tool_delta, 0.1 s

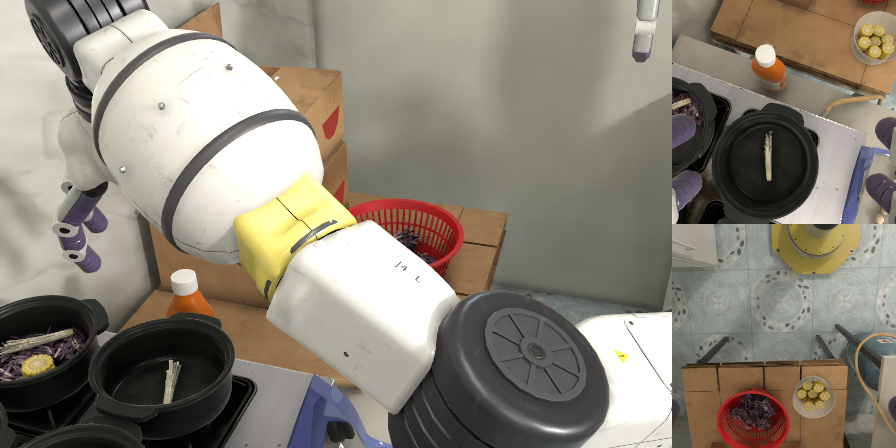R 477 399 1180, 0 100 0, -33 0 -94, 202, tips 29 -117 235, 29 116 235, -29 116 235, -29 -116 235. L -231 520 824, -1 92 38, 100 1 1, 166, tips 30 97 235, 29 -95 235, -29 -94 235, -29 95 235. Camera 1039, -3 53 85, 100 5 0

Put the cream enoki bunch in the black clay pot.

R500500500500500500500 L503518497499500500536t500518500i500478499m500480500r500522499
